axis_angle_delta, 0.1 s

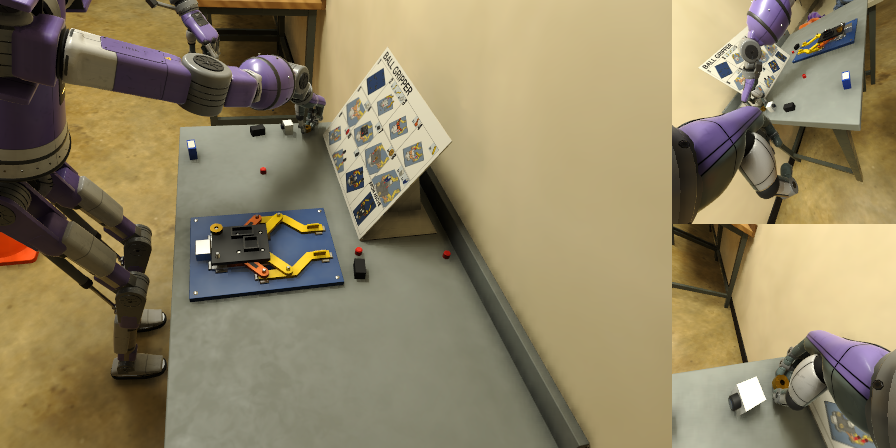R 603 125 858, 0 0 -100, 71 71 0, 17, tips 15 30 124, 23 62 125, 6 62 125, -10 42 57. L 326 311 957, -1 0 -100, -70 72 1, 17, tips 17 -25 107, 17 -69 108, 6 -44 74, -10 -40 66. Base. Camera 384 -973 1575, 22 68 -70, 97 -21 10

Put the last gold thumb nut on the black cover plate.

right position: 0.0 0.1 0.7; gripper: 0.3; thumb: 0.2 2.0 -0.7; index: -0.1 -1.0 -0.3; middle: 0.0 -0.9 -0.3; ring: 0.0 0.1 -0.1
left gripper: 1.7; thumb: 0.0 0.0 0.0; index: 0.0 0.0 0.0; middle: 0.0 0.0 0.0; ring: 0.0 0.0 -0.1
